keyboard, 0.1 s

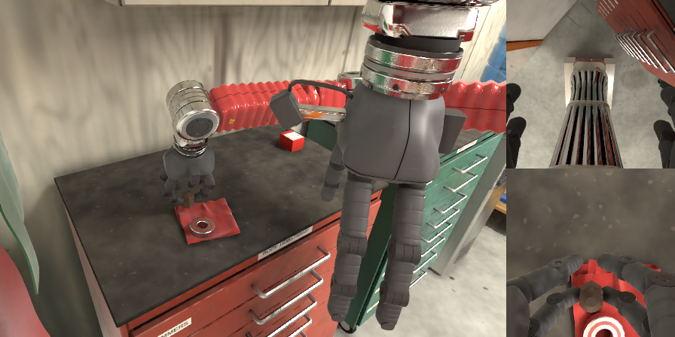R -112 423 570, -13 93 35, 93 -1 37, 13, tips 19 -15 147, 18 14 147, -18 17 147, -18 -16 147. L 110 214 227, 0 100 0, 14 0 99, 126, tips 18 74 147, 18 -74 147, -18 -74 147, -18 74 147. Camera 479, 4 53 85, 100 -7 0

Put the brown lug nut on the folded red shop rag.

R> a2 f4 s1
